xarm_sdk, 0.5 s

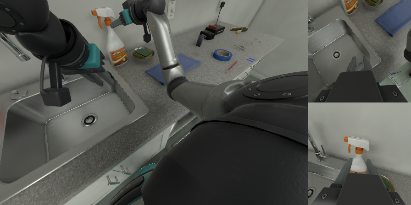R 611 -244 223, 91 20 -37, 22 -98 1, 45. L 350 -66 163, 39 -24 -89, -51 -86 1, 22. Camera 69 -44 377, 48 -36 -80, -59 -80 0
right.set_servo_cartesian([610.6, -243.6, 223.5, 179.0, -68.1, 13.7])
right.set_gripper_position(478)
left.set_servo_cartesian([349.7, -65.9, 163.4, 179.1, -27.3, -30.3])
left.set_gripper_position(229)

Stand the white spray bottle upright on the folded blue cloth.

right.set_servo_cartesian([666.5, -228.6, 194.8, 178.9, -68.1, 13.8])
left.set_servo_cartesian([349.7, -66.2, 163.2, 179.1, -27.3, -30.3])
